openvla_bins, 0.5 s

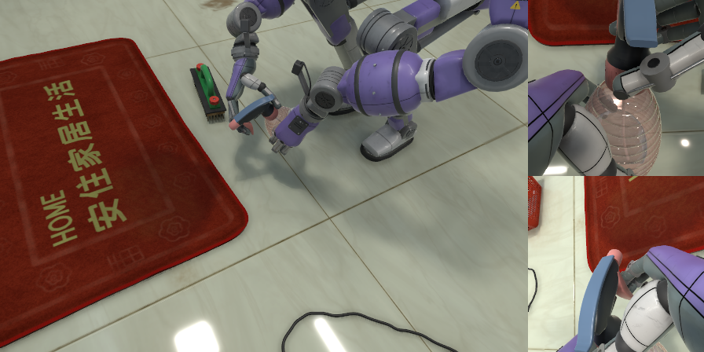R -6 -139 870, 63 78 2, -76 61 22, 78, tips 15 3 125, 21 94 126, 4 97 125, -13 95 121. L 59 -124 946, 1 -12 99, 63 -77 -10, 81, tips 15 -1 124, 21 -96 125, 4 -97 125, -12 -91 122. Base. Camera 775, 9 -62 -78

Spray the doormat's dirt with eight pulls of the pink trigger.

128 128 128 128 128 128 125 130 150 121 128 113 126 128 120 127 128 122 127 128 128 128 128 128 128 175 128 129 128 128 128 128 128 128 128 128 128 128 128 128 128
